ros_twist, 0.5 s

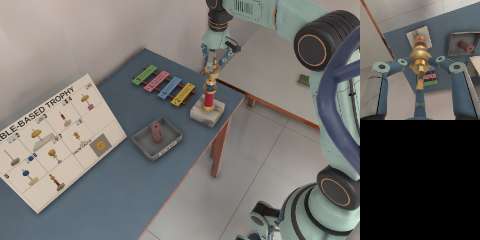R 493 -176 293, 0 0 -100, 70 71 0, 38, tips 0 -27 147, 23 14 146, -23 13 146. Base. Camera 131 526 976, 36 -49 -79, -81 -59 0

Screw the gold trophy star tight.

twist: {linear: {x: 0.001, y: 0.000, z: 0.000}, angular: {x: -0.01, y: 0.01, z: 2.24}}
gripper: {position: 0.038}
thumb: {thumb_x: 0.000, thumb_y: 0.000, thumb_z: 0.000}
index: {index_x: 0.000, index_y: 0.000, index_z: 0.000}
middle: {middle_x: 0.000, middle_y: 0.000, middle_z: 0.000}
cmd_vel: {linear: {x: 0.000, y: 0.000}, angular: {z: 0.000}}
